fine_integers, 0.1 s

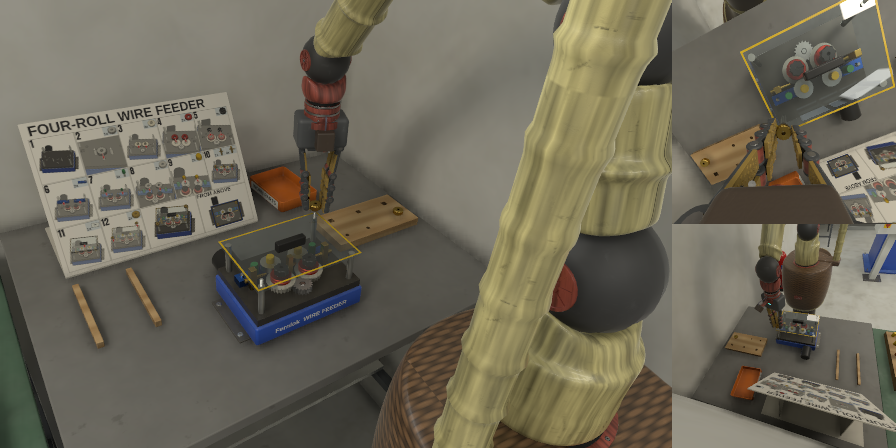R 587 24 167, 0 0 -100, 25 97 0, 23. Base. Camera -198 441 726, 71 -42 -57, -46 -88 8
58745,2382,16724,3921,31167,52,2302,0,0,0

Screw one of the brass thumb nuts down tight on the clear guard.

58702,2349,16259,3922,31166,47,1343,-10,-6,-1
